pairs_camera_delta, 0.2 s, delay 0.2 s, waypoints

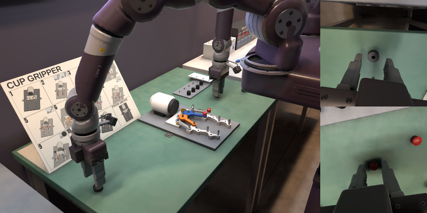R 261 -65 1268, 2 88 47, 61 -39 69, 32. L -177 188 755, 3 88 47, -70 -32 64, 44. Base. Camera 571, -2 -88 -47

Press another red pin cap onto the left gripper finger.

R: position x=+1 y=+9 z=+5 rotation rx=-0.2 ry=+0.0 rz=+0.2 | L: position x=+0 y=+0 z=+0 rotation rx=+0.1 ry=+0.6 rz=+0.5 grip=+1 | base forward=+0 left=+0 turn_left=+0.0
